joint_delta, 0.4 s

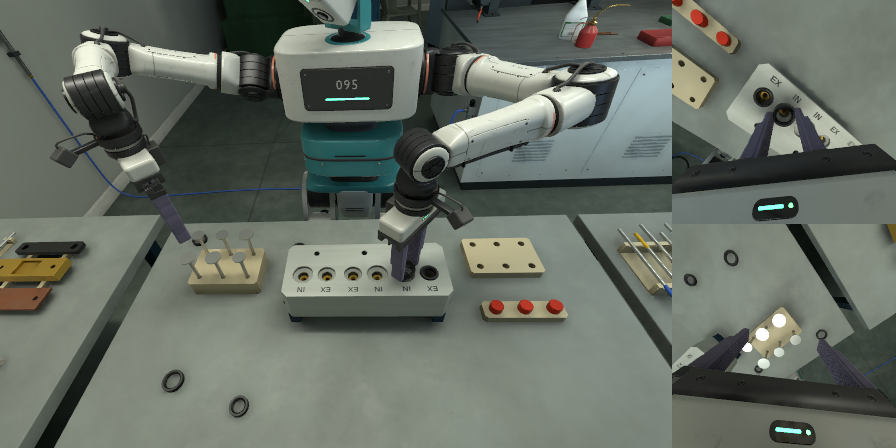R joints 136 64 -126 104 -70 92 -100, 419 -356 227, 0 0 -100, -71 -71 0, 128. L joints 101 32 -98 98 -81 87 -64, 462 127 144, 0 0 -100, 78 -63 0, 40. Torso joints 341. Base. Camera 861 58 664, -70 -11 -71, -9 99 -7

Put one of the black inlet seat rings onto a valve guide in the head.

L490500495501490491501490 B500500500
